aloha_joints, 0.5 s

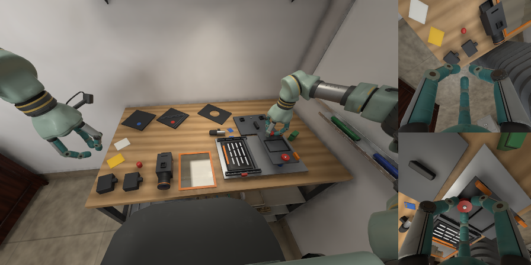R joints 97 53 -108 83 -113 94 -9, 539 -387 857, 0 0 -100, -99 -17 0, 27, tips 0 -20 146, 19 12 147, -18 10 145. L joints 108 65 -93 119 -106 109 -70, 403 284 998, 0 -18 -98, 0 -98 18, 20, tips 0 18 147, 16 -9 147, -15 -9 147. Torso joints 304. Base. Head -6 46. Camera 105 -8 1340, 69 -7 -72, -10 -100 0
[1.893, 1.126, -1.623, 2.071, -1.848, 1.900, -1.215, 0.14, 0.000, 0.018, 0.147, 0.016, -0.009, 0.147, -0.015, -0.009, 0.147, 1.688, 0.927, -1.877, 1.449, -1.966, 1.636, -0.161, 0.19, 0.000, -0.020, 0.146, 0.019, 0.012, 0.147, -0.018, 0.010, 0.145, 0.304, 0.000, 0.000, 0.000, -0.100, 0.799]

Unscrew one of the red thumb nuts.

[1.893, 1.126, -1.623, 2.070, -1.848, 1.900, -1.214, 0.14, 0.000, 0.018, 0.147, 0.015, -0.009, 0.147, -0.016, -0.009, 0.147, 1.645, 0.933, -1.804, 1.447, -2.015, 1.681, 0.488, 0.16, 0.000, -0.019, 0.145, 0.019, 0.011, 0.146, -0.015, 0.005, 0.144, 0.304, 0.000, 0.000, 0.000, -0.100, 0.796]
